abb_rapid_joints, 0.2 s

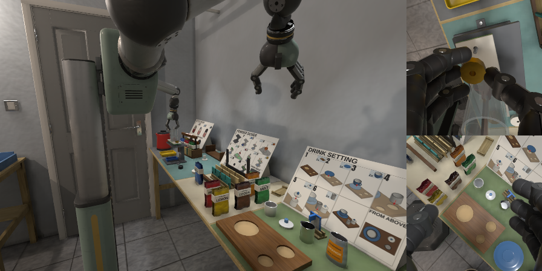R joints 110 103 -77 120 -82 29 162, 414 -422 1322, 45 45 -77, 71 -71 0, 79, tips 0 -49 145, 23 47 146, 0 47 147, -23 48 147. L joints 101 76 -121 69 -78 7 -118, 411 664 1043, -10 4 -99, 93 -35 -11, 22, tips 0 19 145, 23 -12 144, 0 -21 147, -23 -11 144. Torso joints 910. Base. Camera -33 -859 1296, 42 89 -19, 90 -43 -1
T_ROB_R: MoveAbsJ [110.4,103.3,-77.4,120.3,-82.4,28.9,162.3], vmax, fine, tool0;
T_ROB_R: g_MoveTo 78.9;
T_ROB_R: Set_thumb [0.0,-49.2,144.9];
T_ROB_R: Set_index [23.0,47.5,146.5];
T_ROB_R: Set_middle [0.0,47.4,146.5];
T_ROB_R: Set_ring [-23.0,47.6,146.6];
T_ROB_L: MoveAbsJ [101.4,75.7,-121.3,68.6,-77.7,6.6,-117.7], vmax, fine, tool0;
T_ROB_L: g_MoveTo 22.0;
T_ROB_L: Set_thumb [0.0,19.0,144.7];
T_ROB_L: Set_index [23.0,-11.8,144.4];
T_ROB_L: Set_middle [0.0,-20.7,147.3];
T_ROB_L: Set_ring [-23.0,-11.0,144.5];
Set_torso [910.3];
Set_base [0.0,0.0,0.0];

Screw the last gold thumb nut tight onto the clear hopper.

T_ROB_R: MoveAbsJ [110.4,103.1,-77.5,120.1,-82.3,28.8,162.3], vmax, fine, tool0;
T_ROB_R: g_MoveTo 79.3;
T_ROB_R: Set_thumb [0.0,-49.0,144.8];
T_ROB_R: Set_ring [-23.0,47.5,146.6];
T_ROB_L: MoveAbsJ [101.3,75.4,-121.3,68.4,-77.7,6.8,-117.8], vmax, fine, tool0;
T_ROB_L: g_MoveTo 7.2;
T_ROB_L: Set_thumb [0.0,11.2,142.2];
T_ROB_L: Set_index [23.0,-11.9,144.4];
T_ROB_L: Set_middle [0.0,-6.4,142.7];
T_ROB_L: Set_ring [-23.0,-11.1,144.4];
Set_base [0.1,0.0,0.0];
